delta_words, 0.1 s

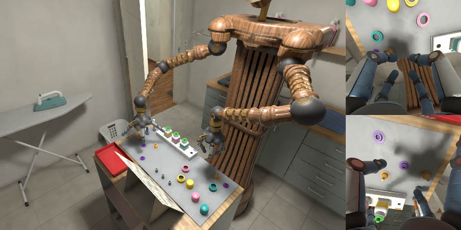R -197 939 1092, 1 100 0, -14 0 99, 104, tips 0 -68 179, 146 0 157, 0 55 179, -146 0 157. L 249 863 851, 0 100 0, -97 0 24, 47, tips 0 34 179, 34 0 179, -1 -33 179, -34 0 179. Base. Camera 1058, 1 57 82, 100 -2 0

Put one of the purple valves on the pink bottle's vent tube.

R left 4 down 42 near 4 tipaway 0 close 22t500512499i500500500m500487495r500500500 L right 0 open 1t500500500i500500500m500501500r500500500 B500500500
